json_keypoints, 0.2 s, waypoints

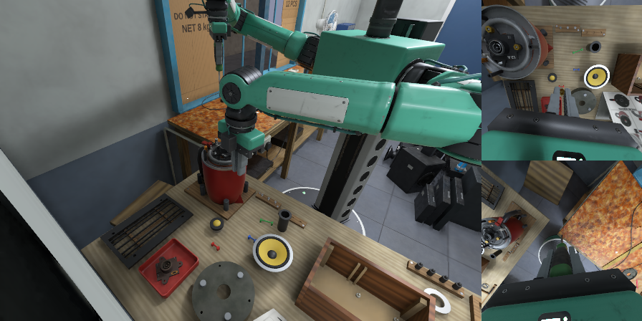R 498 -295 402, 0 -1 -100, -26 -97 1, 29. L 630 138 246, 0 0 -100, -25 97 0, 9. Base. Camera 837 516 602, -39 -69 -61, -88 46 4
{"right": {"points": [498.7, -294.4, 522.4, 504.7, -271.3, 402.3, 492.2, -318.6, 402.5]}, "left": {"points": [630.3, 138.4, 365.9, 626.5, 152.1, 245.8, 633.8, 123.7, 246.0]}, "base": [0.0, 0.0, 0.000]}

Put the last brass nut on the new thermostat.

{"right": {"points": [498.9, -294.9, 521.9, 501.2, -285.7, 401.9, 496.1, -305.0, 402.0]}, "left": {"points": [633.6, 89.8, 378.0, 628.2, 97.9, 258.0, 639.0, 80.7, 258.0]}, "base": [0.0, -0.1, 0.000]}
